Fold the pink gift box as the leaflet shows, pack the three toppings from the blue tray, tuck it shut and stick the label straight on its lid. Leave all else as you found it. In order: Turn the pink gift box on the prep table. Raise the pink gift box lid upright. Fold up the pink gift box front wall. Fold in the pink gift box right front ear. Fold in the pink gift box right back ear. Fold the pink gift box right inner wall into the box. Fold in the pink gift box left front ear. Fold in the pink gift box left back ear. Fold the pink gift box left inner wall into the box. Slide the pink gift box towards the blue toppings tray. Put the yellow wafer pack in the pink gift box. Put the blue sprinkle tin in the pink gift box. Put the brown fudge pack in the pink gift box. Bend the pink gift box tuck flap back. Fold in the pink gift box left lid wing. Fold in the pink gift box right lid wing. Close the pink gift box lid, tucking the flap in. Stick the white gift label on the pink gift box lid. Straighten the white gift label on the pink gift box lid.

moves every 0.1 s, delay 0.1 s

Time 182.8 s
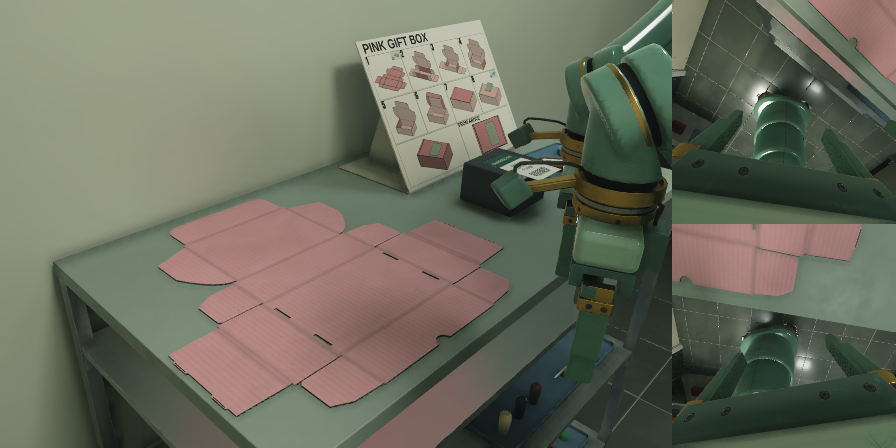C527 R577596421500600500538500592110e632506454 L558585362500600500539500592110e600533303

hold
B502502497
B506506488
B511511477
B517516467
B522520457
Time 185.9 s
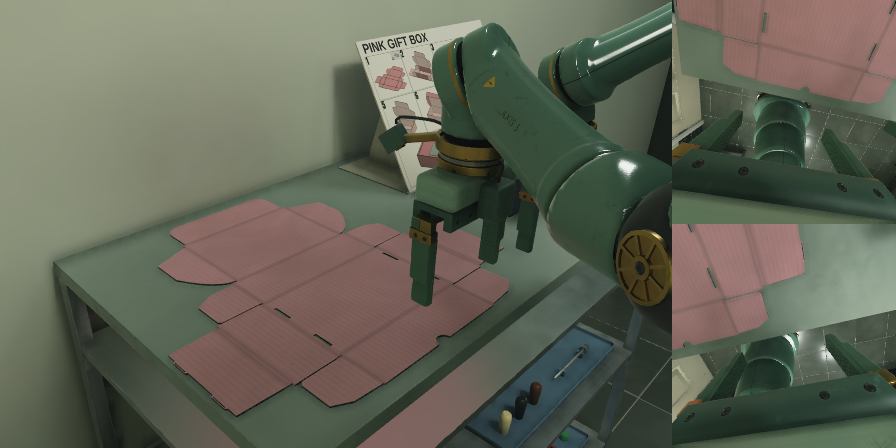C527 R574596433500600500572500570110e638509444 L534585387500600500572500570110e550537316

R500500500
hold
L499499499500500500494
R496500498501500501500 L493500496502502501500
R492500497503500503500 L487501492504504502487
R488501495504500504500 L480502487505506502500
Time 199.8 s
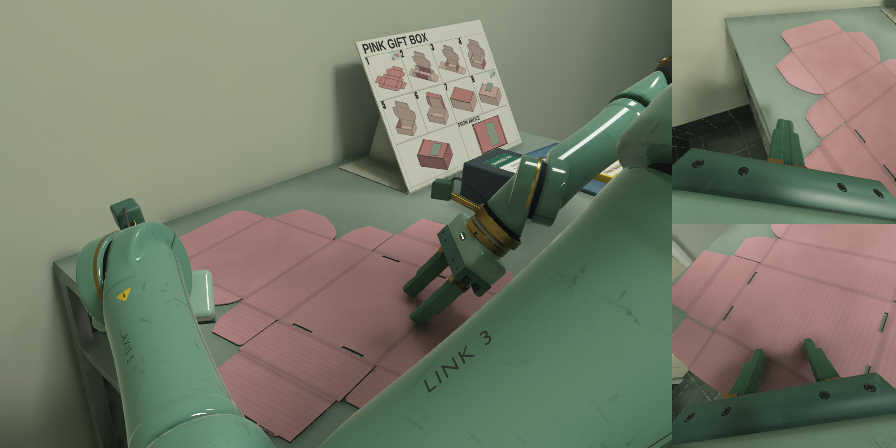C527 R527614416435576498497500600055e620548452 L454602394486571569598500520000e496564292

R500500500500500500488 L512503541500496501500e511511538
L510503542500496501500
R500500500500500500487 L508504542500496500500
L506507540500496500500
R500500500500500500491 L505508538500496500500
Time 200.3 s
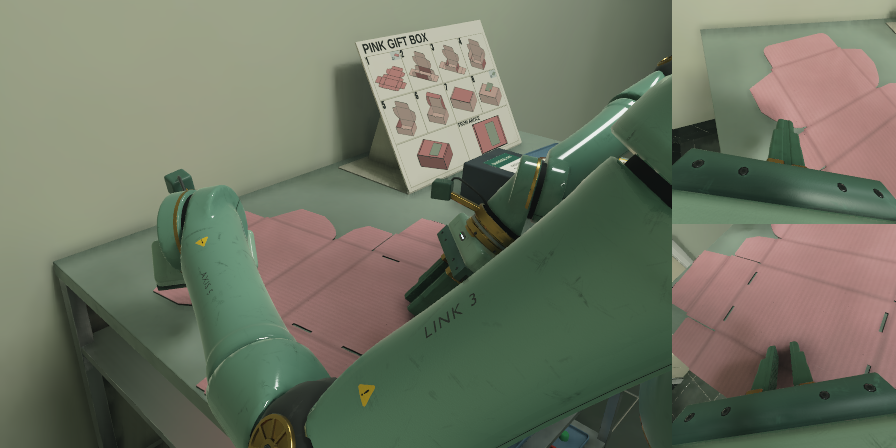C527 R527614416435576498497500600017e620548452 L460604416481571568596500527000e501568313

L505509536501496500500
R500500499500500500495 L503510531500497501500
L502513523500498501500
L502514515
L501510506
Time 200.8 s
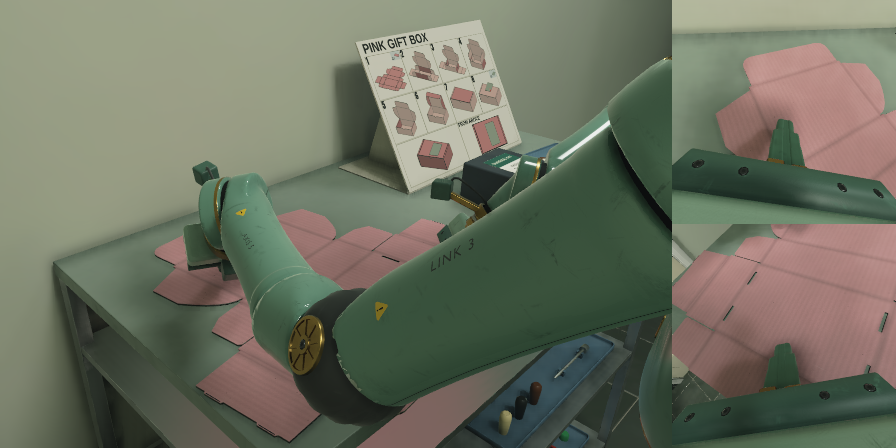C527 R526614416435576498497500600000e620548452 L462610435477571567595500532000e505565332

L500503501
hold
hold
L500501500
L500503500
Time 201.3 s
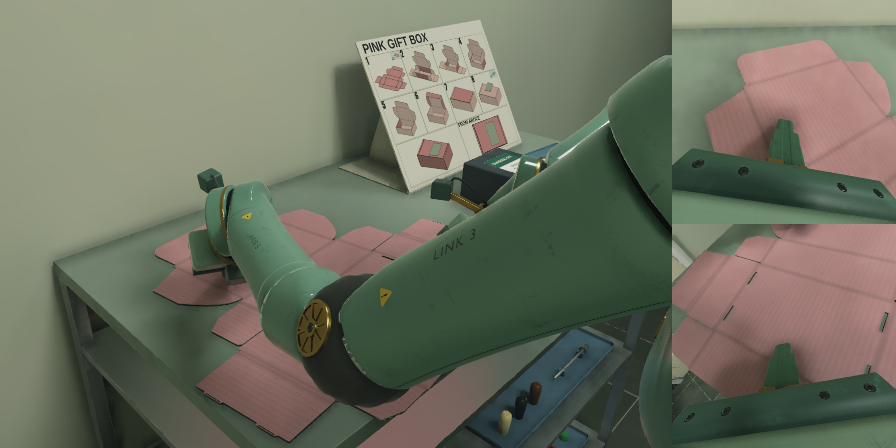C527 R526614415435576498497500600000e620548452 L462612436477571567595500533000e506564335

R501500500 L500504500
L500504500
L500503500
L500504500
hold
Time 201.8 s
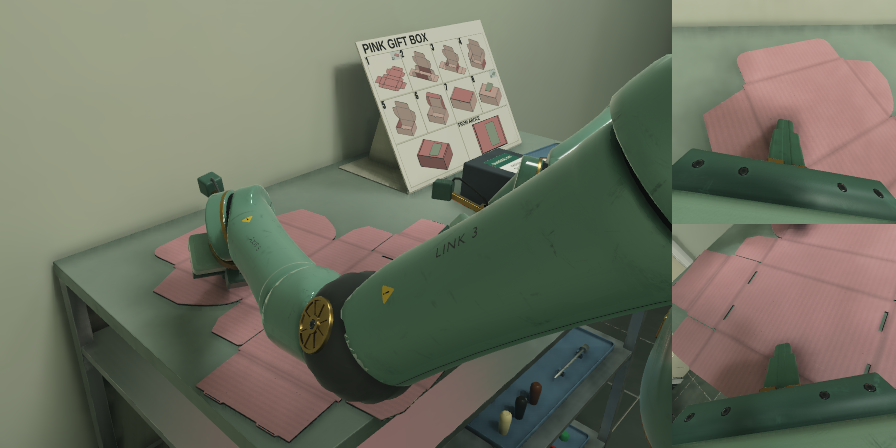C527 R527614415435576498497500600000e620548452 L462613437476570567595500533000e506564335

L500505499
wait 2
L499504496
L499504493
L497504488
R499501500 L496505484
L496505481
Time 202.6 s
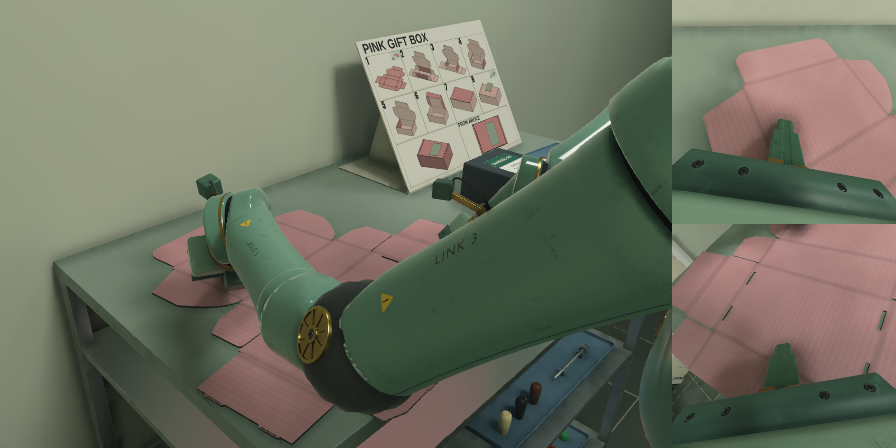C527 R527614416435576498497500600000e620548452 L462613435477570568595500532000e506565333

L497505481
L497505481
L498505480
R500501499 L499505481
L499505482
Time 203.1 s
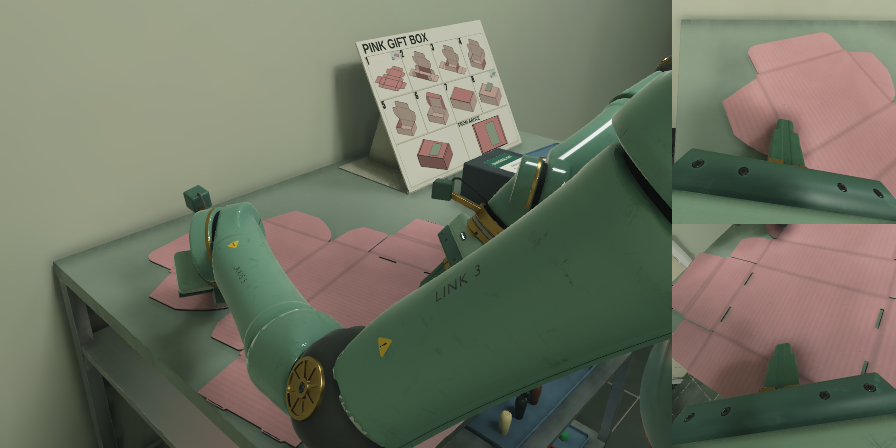C527 R527614415435576498497500600000e620548452 L460613424476570568595501533000e504569321

L499504482
L499504481
L500504481
R499502500 L501504481
L501504481
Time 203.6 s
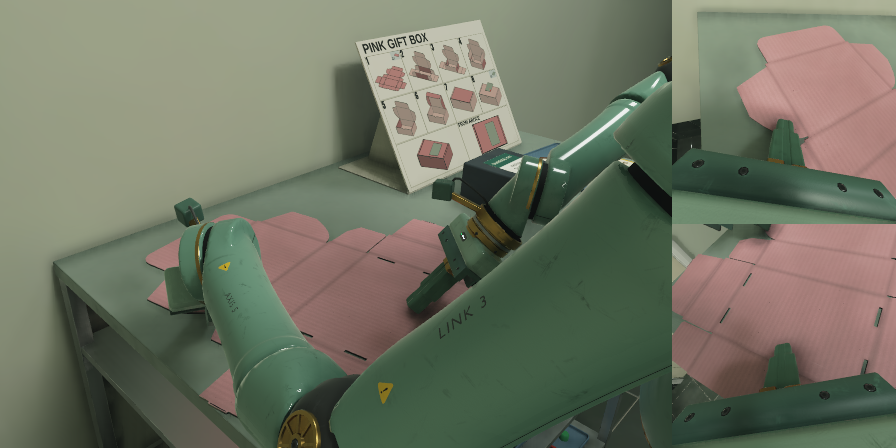C527 R527614415435576498497500600000e620548452 L460613416476570568595500533000e504571314

L501504481
L501501482
L502501481
R499501501 L503501482
L503501483
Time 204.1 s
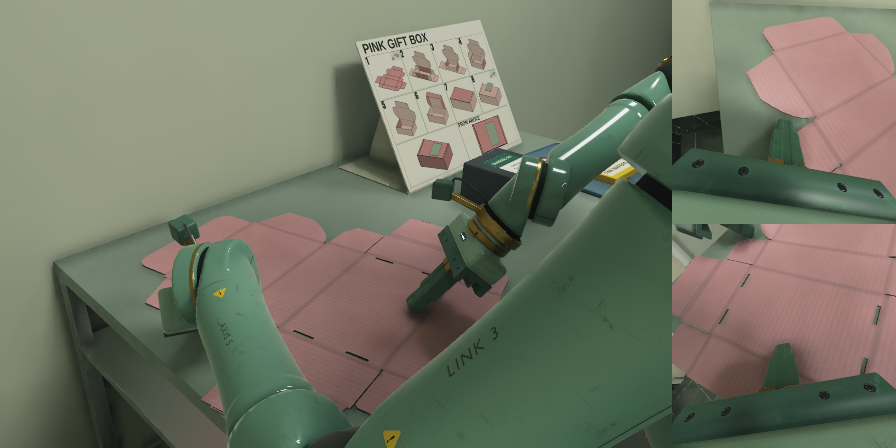C527 R527614415435576498497500600000e620548452 L460614406476570567595500533000e504572304

L504501483
R500501500 L505502482
L505502483
L505502486
L505501488
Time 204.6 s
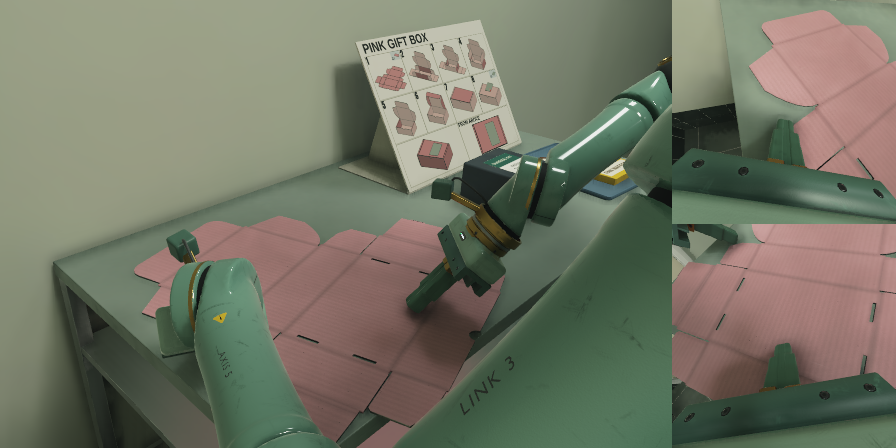C527 R527614416435576498497500600000e620548452 L462614398476570567594500533000e505572295

L504501491
L503501495
hold
hold
hold
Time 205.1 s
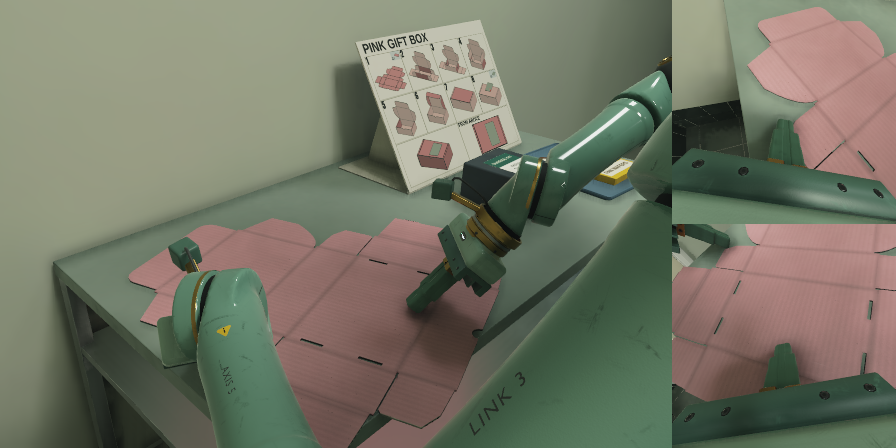C527 R527614416435576498497500600000e620548452 L464614394476570567594501533000e506572291

L499497500499499499500
L497493499498497498500
L495493497496493497500
L496497495494490495500
L498499493493487494500
L499500490493486493500
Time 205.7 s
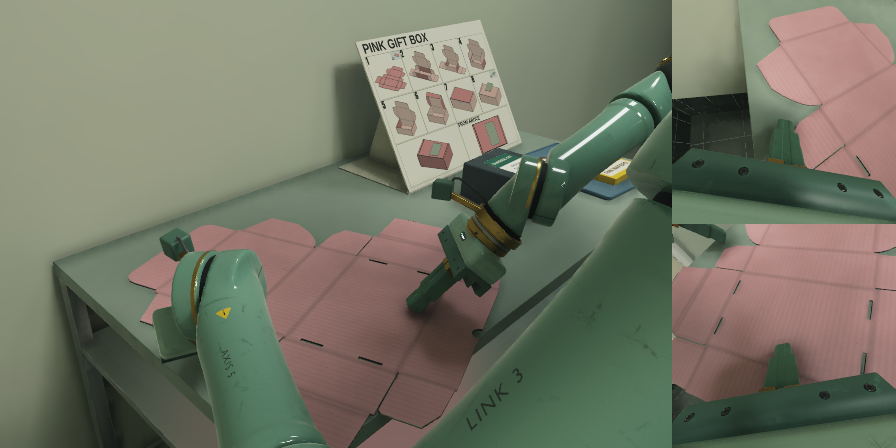C527 R527614416435576498497500600000e620548452 L462612393474575561591498542000e505572293

L500500488493486493500
L502499488492486494500
L503500487492485494500
L504501486492485493500
L506501485492485493500
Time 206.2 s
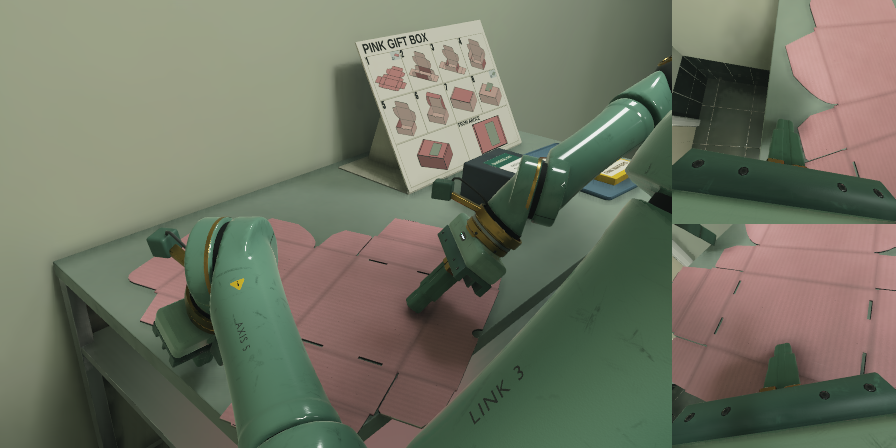C527 R527614416435576498497500600000e620548452 L462612386470585542576495565000e507574297

L506501485492486493500
L508501486492486493500
L508501487492486493500
L509501488493486493500
L509502490493488494500
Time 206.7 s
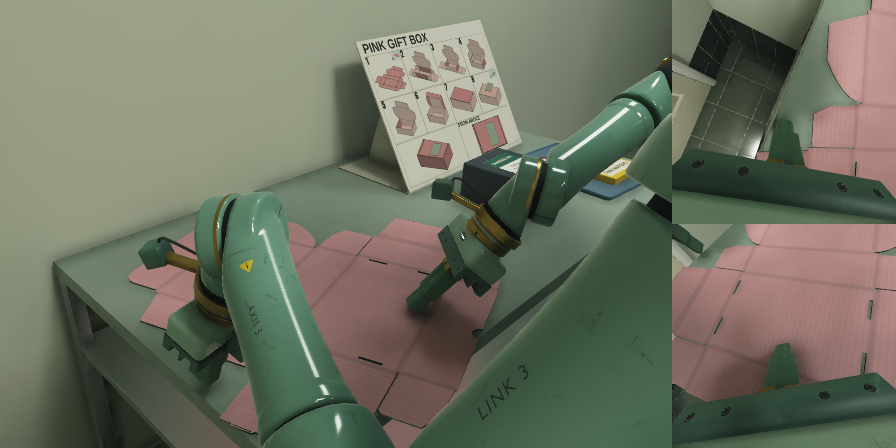C527 R527614416435576498497500600000e620548452 L466612379473594521555497583000e510576302

L508506493495492496500
L507509496498496498500
L504507497
hold
L500501499499500500500
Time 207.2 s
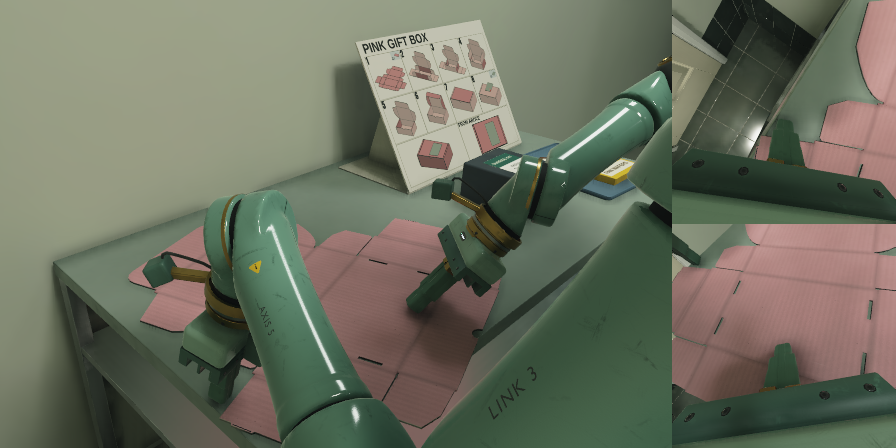C527 R527614416435576498497500600000e620548452 L469615375476596512543500590000e513577304

hold
hold
L503501497500499500500
L506501494500498500500
L509500492500497500500
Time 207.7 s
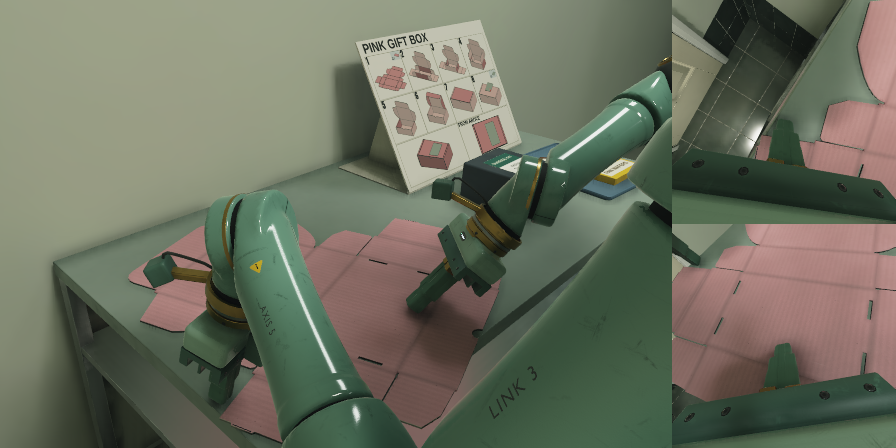C527 R527614416435576498497500600000e620548452 L470615375476596511543500590000e513577304

L511500490500496499500
L512500488499495499500
L512500486499494499500
L513501486500493500500
L513501487500493500500
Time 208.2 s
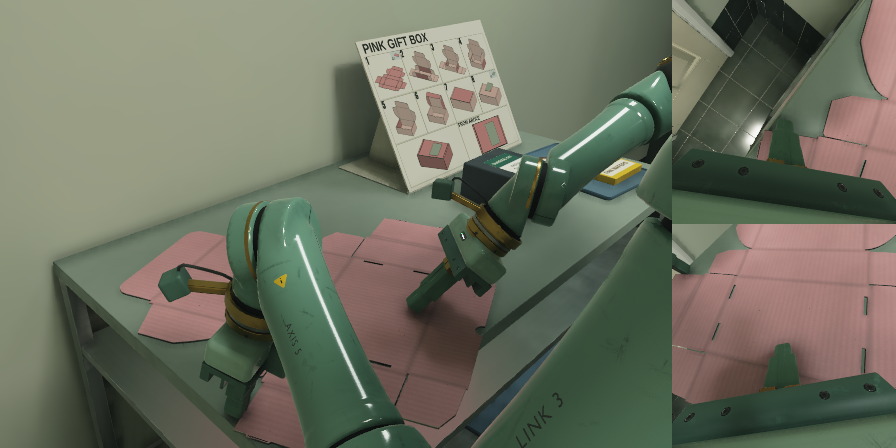C527 R527614416435576498497500600000e620548452 L475615369475597509535500594000e518580300

L514501487500492500500
L513501487500492499500
L513501488499493499500
L514500488499493500500
L515500489500493500500
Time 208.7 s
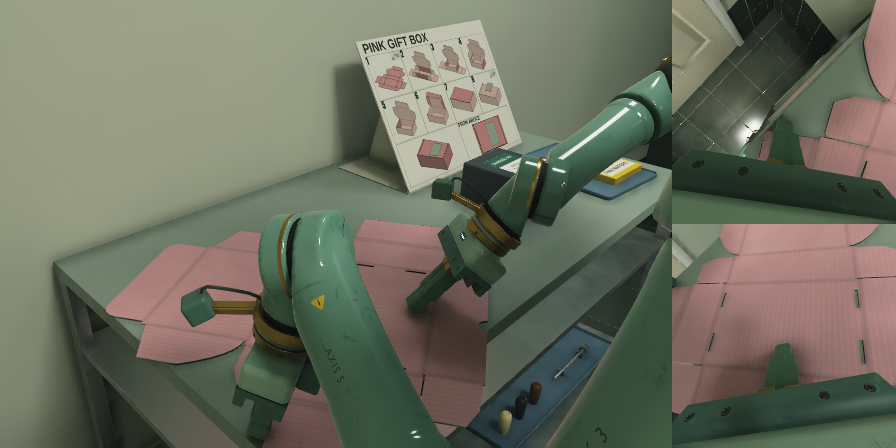C527 R527614416435576498497500600000e620548452 L483615361474596505520500598000e528583295

L515500489500493500500
L514501490500493499500
L515501490500493499500
L515501491499493500500
L514501492499493500500
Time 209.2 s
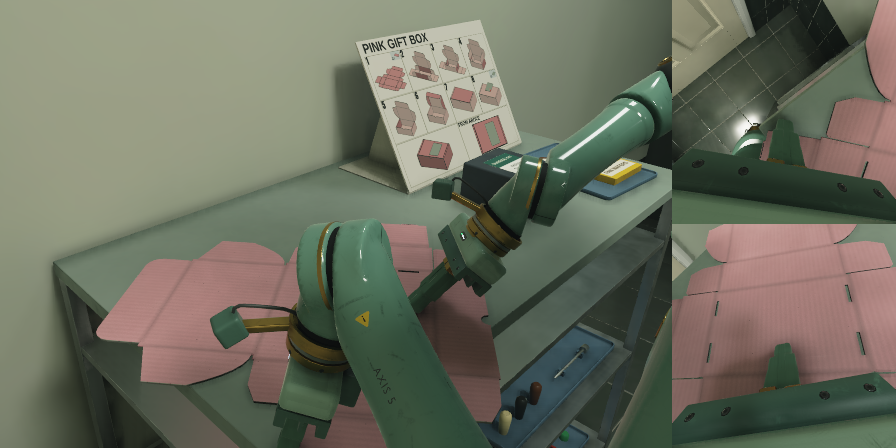C527 R527614416435576498497500600000e620548452 L490615356474597503508500600000e535585293

L511501494500495499500
L508502496500497499500
hold
hold
hold
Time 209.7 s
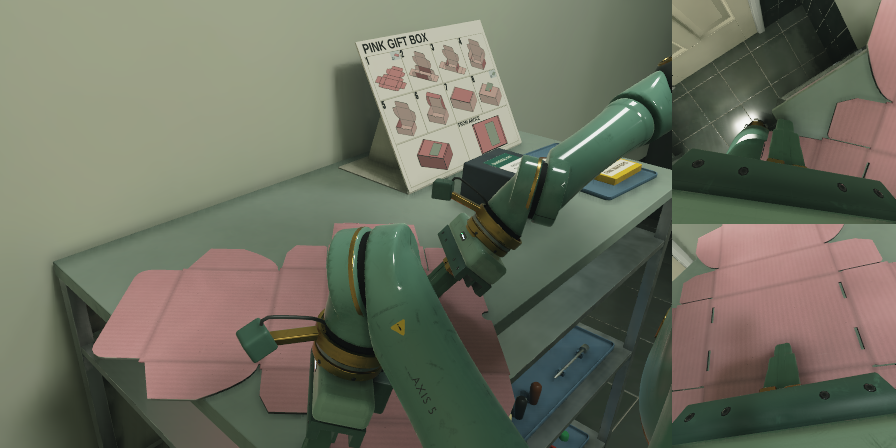C527 R527614416435576498497500600000e620548452 L495615353474596500500500600000e541586292

L497493499e499500504
L492486499500500500500
R500502499 L486485499501503502500
L483489500501507503500
L478492501501511505500
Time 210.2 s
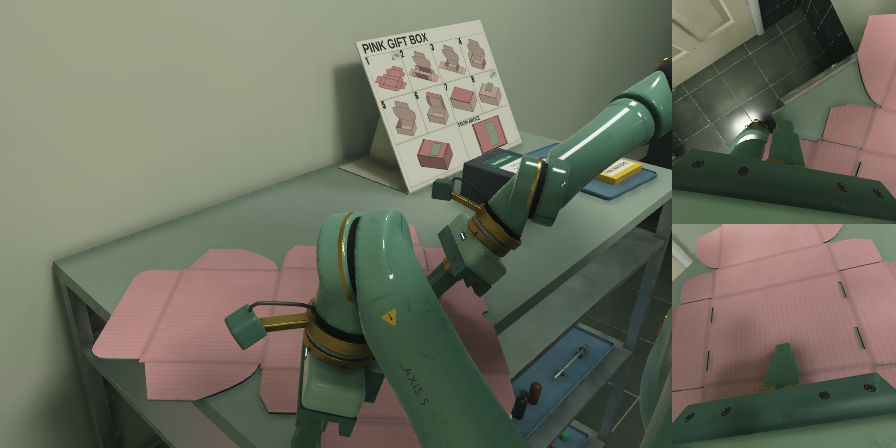C527 R527614416435576498497500600000e620548452 L492611353473596501502499600000e540586294

L475494501502514506500
L474496502503515506500
L474497503503515506500
L473497504503515506500
L473497505503515506500
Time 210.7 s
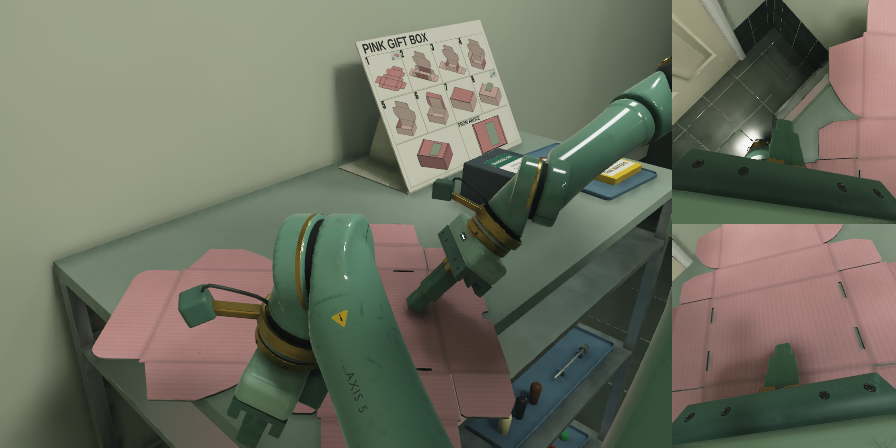C527 R527614416435576498497499600000e621548452 L478608354464592513529497596000e522579282

L473497507503515506500
L474497508503515506500
L474498510503516506500
R500503499 L476499511503515506500
L477499512504515507500
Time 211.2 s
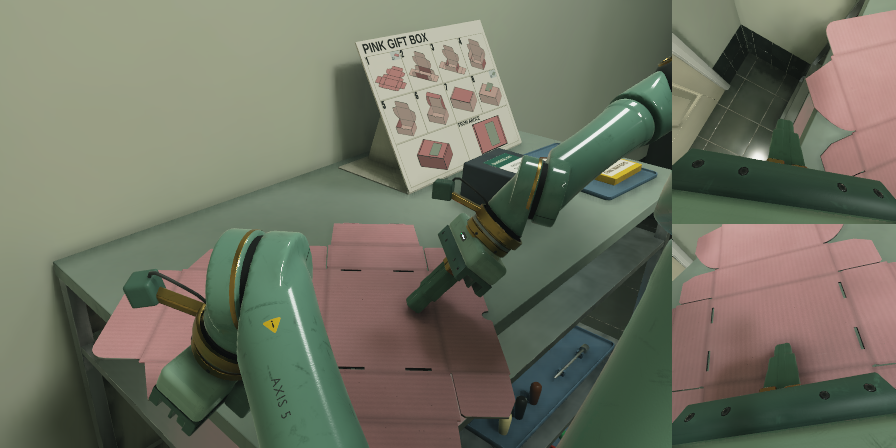C527 R527614416435576498497499600000e621548452 L465607358461588527553498585000e514573277

L478498514504515507500
L480499515504515506500
L482500517505515505500
R499504499 L482502519506515504500
L481502520506515504500
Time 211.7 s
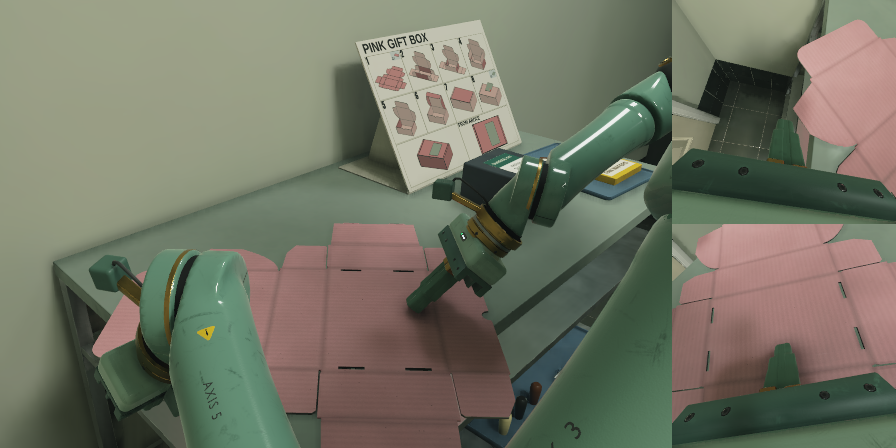C527 R527614416435576498497499600000e621548452 L453607366461581544574499567000e507568277

L480503521507515504500
L480505522507514503500
L481507521507514503500
L481508520507515504500
L483509518507515504500
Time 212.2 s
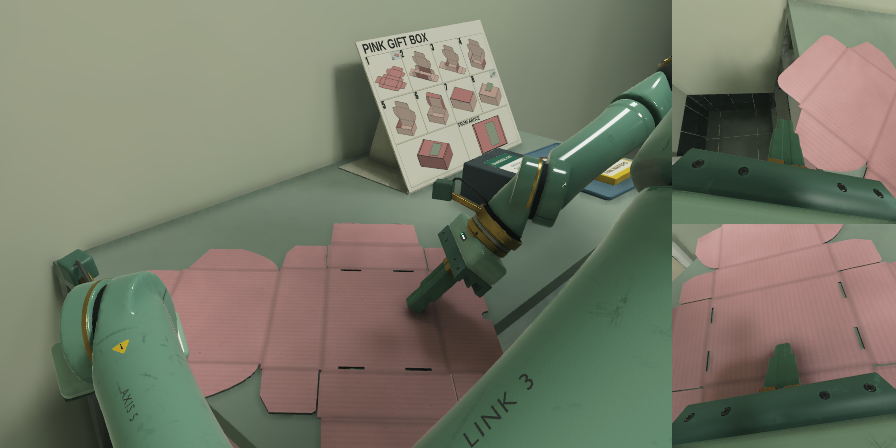C527 R527614416435576498497499600000e621548452 L443609377471572562590498544000e500565283

L485511516507514503500
L489515513505510503500
R500504499 L494519512503506502500
L498522509
L499521507
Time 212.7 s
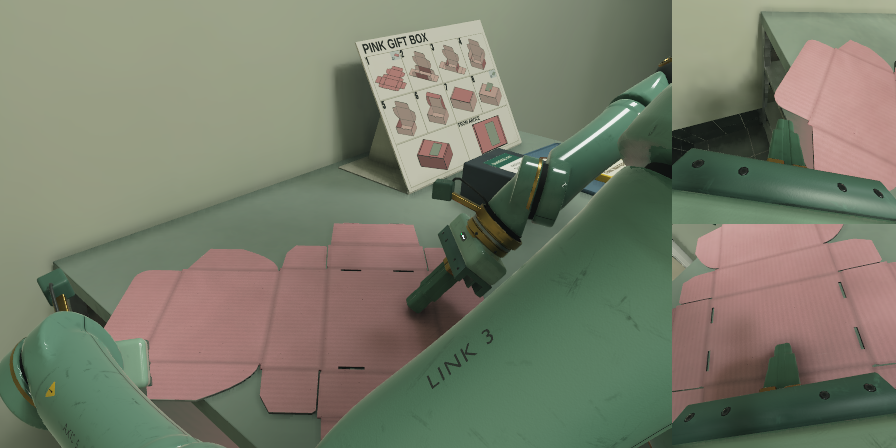C527 R527614416435576498497499600000e621548452 L436617385482564575597500523000e497565297

L500512504
L500504501
hold
hold
L498501508
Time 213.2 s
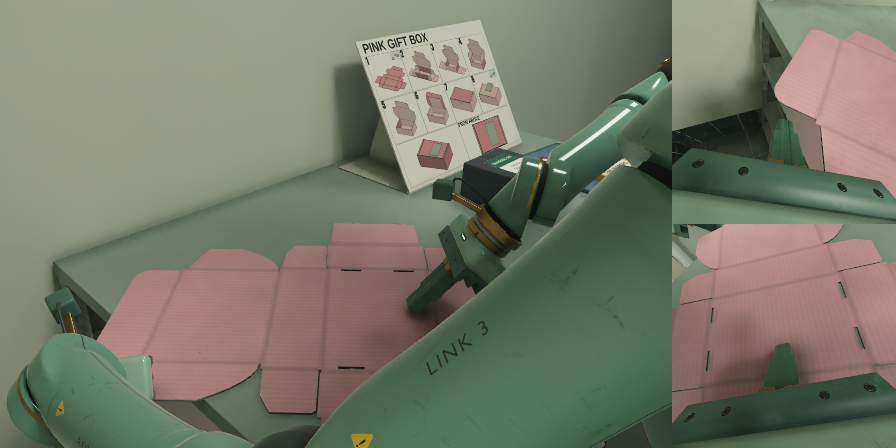C527 R527614416435576498497499600000e621548452 L436622387482564575597500524000e498566300

L495501515
L494501519
L495500518
L497491511500502500500
L500480504500504500500
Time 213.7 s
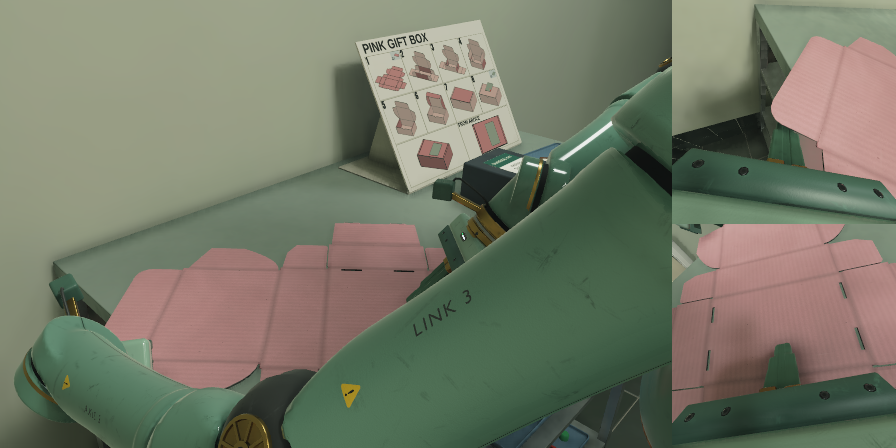C527 R527614416435576498497499600000e621548452 L433621395483564575598500522000e496564310

L501474500500504500500
L503473500500504500500
L505473501500505500500
L506473501500505500500
L507473501500505500500
